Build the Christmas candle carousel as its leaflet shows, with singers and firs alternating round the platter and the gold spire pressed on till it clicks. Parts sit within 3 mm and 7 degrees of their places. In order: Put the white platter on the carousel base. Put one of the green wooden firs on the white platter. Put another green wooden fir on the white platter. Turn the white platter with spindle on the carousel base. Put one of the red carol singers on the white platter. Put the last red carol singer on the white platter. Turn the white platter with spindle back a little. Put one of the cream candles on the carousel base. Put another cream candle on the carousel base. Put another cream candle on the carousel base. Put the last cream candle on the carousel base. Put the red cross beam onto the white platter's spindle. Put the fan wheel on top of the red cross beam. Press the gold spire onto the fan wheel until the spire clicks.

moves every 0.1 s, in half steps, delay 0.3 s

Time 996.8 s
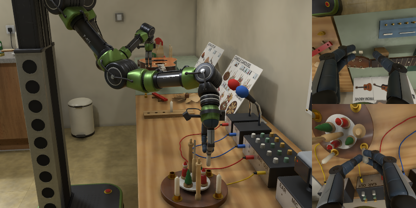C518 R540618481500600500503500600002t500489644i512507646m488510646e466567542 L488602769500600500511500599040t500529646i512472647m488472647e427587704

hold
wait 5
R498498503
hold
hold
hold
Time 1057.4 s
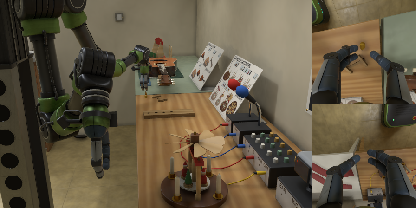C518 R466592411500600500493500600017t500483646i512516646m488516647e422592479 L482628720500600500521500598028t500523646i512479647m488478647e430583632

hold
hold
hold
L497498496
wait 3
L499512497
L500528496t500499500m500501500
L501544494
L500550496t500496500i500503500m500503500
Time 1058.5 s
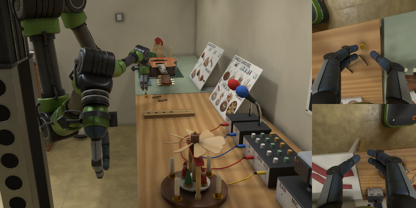C518 R466592411500600500493500600017t500483646i512516646m488516647e422592479 L482628720500600500521500598028t500523646i512479647m488478647e430583632

L497544496t500496499i500504499
L497534498t500498500i500503500
L497520498
L498510499
hold
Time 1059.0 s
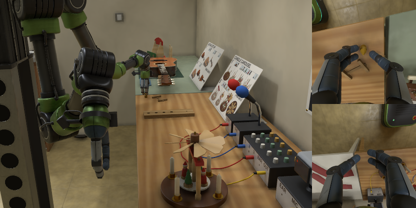C518 R466592411500600500493500600017t500483646i512516646m488516647e422592479 L482636719499600500521500598023t500520646i512480647m488480647e430583631

Lt500496500i500505500m500504500
Lt500495500i500506500m500505500
Lt500495500i500506500m500505500
Lt500495500i500506500m500505500
Lt500495500m500505500
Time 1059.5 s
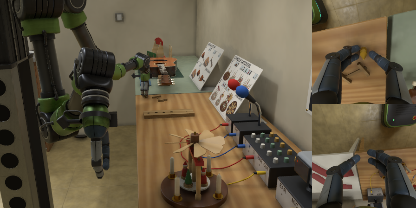C518 R466592411500600500493500600017t500483646i512516646m488516647e422592479 L482639719500600500521500598020t500519646i512482647m488482647e430583631

Lt500497499i500503499m500501500
Lt500495497i500505497m500503498
Lt500492496i500507496m500506497
Li500506497
Lt500497499i500501500m500504499
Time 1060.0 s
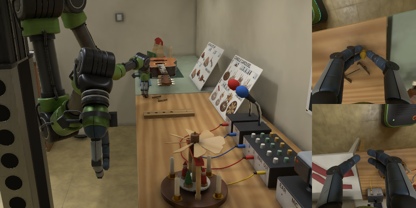C518 R466592411500600500493500600017t500483646i512516646m488516647e422592479 L482639719500600500521500598009t500514646i512489648m488487647e430583631

hold
L498500499
hold
hold
L498482495
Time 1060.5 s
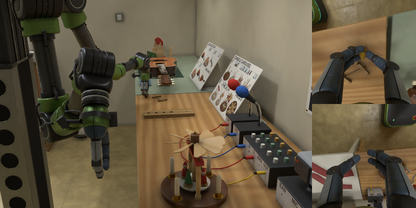C518 R466592411500600500493500600017t500483646i512516646m488516647e422592479 L482639719500600500521500598004t500511644i512492645m488488646e430583631

L499466486500502500500
L504456461500508500500t500497499i500501500m500504498
L510458432500514500500t500496499i500502500m500505498
L516464401500520500500
L521468381500524500500t500495498i500502499m500506498
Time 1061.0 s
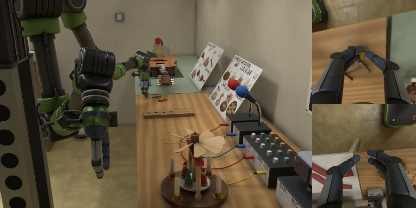C518 R466592411500600500493500600017t500483646i512516646m488516647e422592479 L482636718500600500522500598004t500511644i512492646m488488646e430584630

L522472370498526499500t500494498i500503499
L523472366498528499500t500493497i500504498m500507497
L522472363498528499500
L522472363497530501500m500508497
L522474363497528501500
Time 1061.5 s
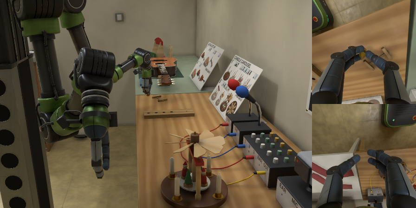C518 R466592411500600500493500600017t500483646i512516646m488516647e422592479 L486629697500600501536500593003t500511644i512492646m488489646e425588618

L522474363497528501500
L520474362498528499500
L522472363498528499500
L520474362498528499500
L521476365498528499500
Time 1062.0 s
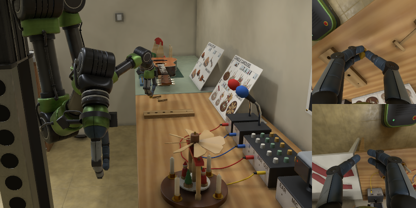C518 R466592411500600500493500600017t500483646i512516646m488516647e422592479 L491624671500600500553500585003t500510644i512492646m488489646e416592605

L522476363498528499500
L524474364497530501500
L525474365497528501500
L525474365497528501500
L525474365498528499500t500494498i500503499m500509496
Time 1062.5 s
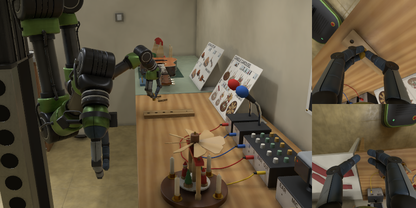C518 R466592411500600500493500600017t500483646i512516646m488516647e422592479 L495619643500600501569499573003t500510644i512493646m488489646e408592598

L524474364498528499500
L524472364498530499500
L524474364497528501500
L524472362497528501500
L525472361497528501500
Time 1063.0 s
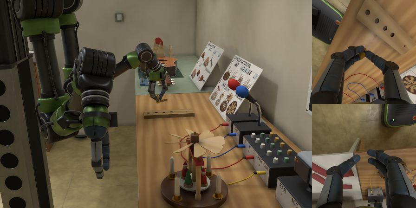C518 R466592411500600500493500600017t500483646i512516646m488516647e422592479 L501613613500600501583500556003t500510644i512493646m488489646e407592597

L524472360498528499500
L524472360498528499500
L523474361498528499500
L524472364497530501500
L523474366497530501500
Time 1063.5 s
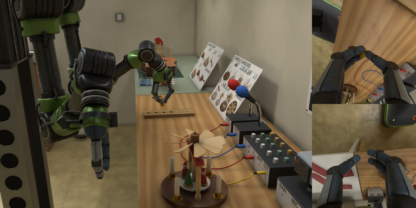C518 R466592411500600500493500600017t500483646i512516646m488516647e422592479 L506608584500600501593500538003t500510644i512493646m488489646e415592596

L523472366497528501500
L521474365498528499500
L521474365498528499500t500496499i500501500
L521472365498528499500t500495498i500502499
L521472365498528499500t500494498m500510496
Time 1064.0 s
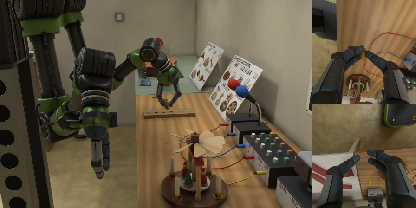C518 R466592411500600500493500600017t500483646i512516646m488516647e422592479 L511602556499600500598500518002t500510644i512493646m488489646e426590588

L520470367498528499500t500495498i500501500m500509496
L520472367498528499500t500494498i500502500
L521470365498528499500m500510496
L522472363498528499500i500502499
L521472365497528501500
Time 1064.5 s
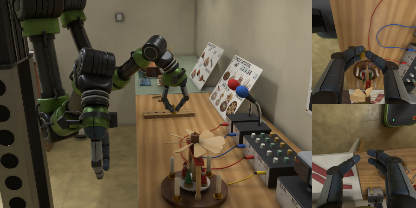C518 R466592410500600500493500600017t500483646i512516646m488516647e422592479 L515598531500600501600500500003t500510644i512493646m488489646e437585575

L521472365497528501500
L521472365498528499500
L521472365498528499500
L521472365498530499500
L522474370498528499500
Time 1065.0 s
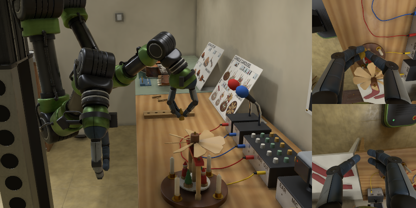C518 R466592410500600500493500600017t500483646i512516646m488516647e422592479 L521592499499600500598501478002t500510645i512493646m488489646e447574559

L519476384498526499500
L514480402498520499500
L509490431498516499500
L506500457
L503506479
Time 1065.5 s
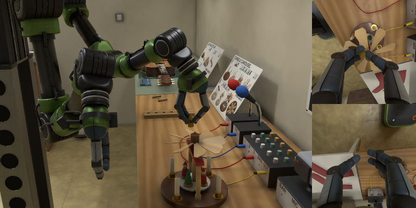C518 R466592410500600500493500600017t500483646i512516646m488516647e422592479 L525587472499600501591501460002t500510645i512493646m488489646e455558543

Lt500497499i500499500m500508497
hold
L499498502498500499500
L498498503
hold
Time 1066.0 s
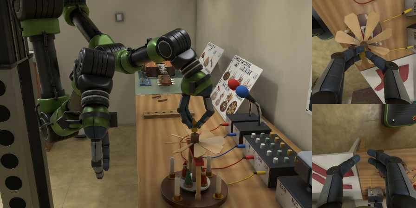C518 R466592411500600500493500600017t500483646i512516646m488516647e422592479 L527587465499600501589501455003t500510645i512492646m488489646e457551537

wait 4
L496498503
L497498505
hold
hold
hold
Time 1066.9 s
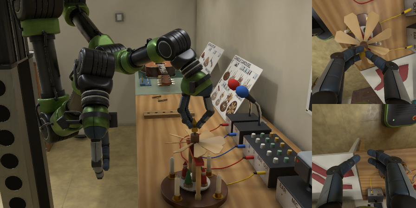C518 R466592411500600500493500600017t500483646i512516646m488516647e422592479 L527587465499600500589500455003t500510645i512492646m488489646e457551538

hold
L500498500503500502500
L501498498508500507500
L504498497510500510500
L503502499509500512500
L502504501
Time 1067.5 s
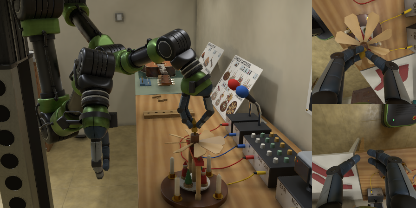C518 R466592411500600500493500600017t500483646i512516646m488516647e422592479 L527587465499600500589501455003t500510645i512491646m488489646e457551538

L499506502
L497508501
L497508501
L497510501
L497510501
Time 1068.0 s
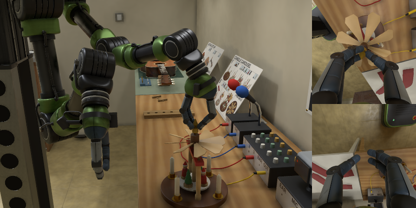C518 R466592410500600500493500600017t500483646i512516646m488516647e422592479 L528588465493600506589509455003t500510645i512491646m488489646e460544535

L497508501
L496506503
Lt500496498i500502500
L498504503t500495498m500509496
Lt500494498i500503500m500510496
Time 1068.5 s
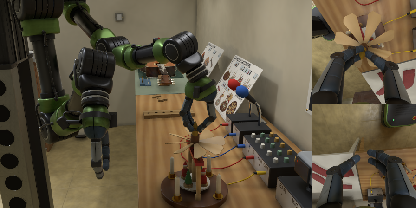C518 R466592411500600500493500600017t500483646i512516646m488516647e422592479 L528590464493600506589509455003t500510645i512491646m488489646e460544535

L499498502i500503499
hold
hold
hold
hold
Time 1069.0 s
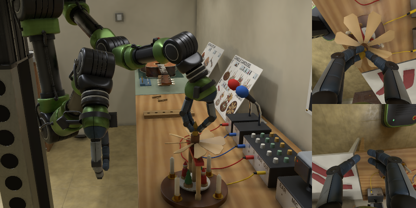C518 R466592411500600500493500600017t500483646i512516646m488516647e422592479 L528590464493600506589509455003t500510645i512492646m488489646e460544535

hold
Lt500495498i500502499m500509496
L496494503t500497499i500501500m500507497
L496490503
hold
L497492501t500497499
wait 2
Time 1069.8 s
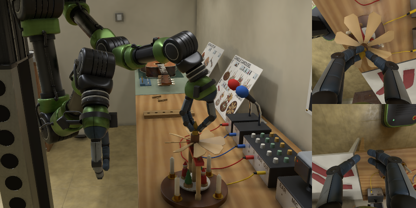C518 R466592410500600500493500600017t500483646i512516646m488516647e422592479 L528589464493600506589509455003t500511645i512492646m488489646e460544535

hold
L498496503
hold
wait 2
L496504503
L496508503
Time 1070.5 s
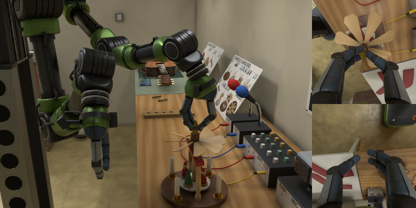C518 R466592411500600500493500600017t500483646i512516646m488516647e422592479 L528589464493600506589509455003t500511645i512492647m488489646e460544535

hold
hold
hold
Lt500498499i500500499m500505498
Lt500499500i500500499m500502500
Lt500501500i500499500m500499500
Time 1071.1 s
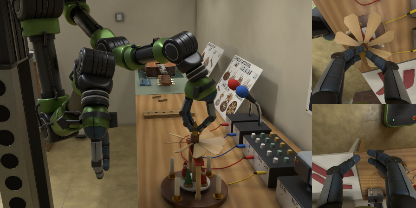C518 R466592411500600500493500600017t500483646i512516646m488516647e422592479 L528590464493600506589509455003t500511645i512492647m488489646e460545535

Lt500502500i500498501m500498500
Lt500504500i500496501m500496500
Lt500505500i500495500m500495500
Lt500509500i500487500m500490500
Lt500507500i500490500m500493500
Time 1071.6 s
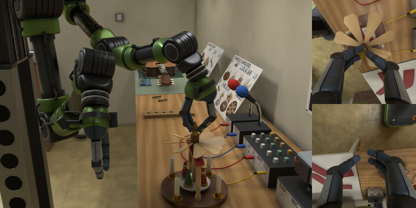C518 R466592411500600500493500600017t500483646i512516646m488516647e422592479 L528590464493600506589509455006t500512645i512491646m488487646e460545535

Li500493500m500497500
Li500498500
L499496502
L499480502
L498462503t500505500i500495500m500495500
L497456514498498499500t500508500i500492500m500492500
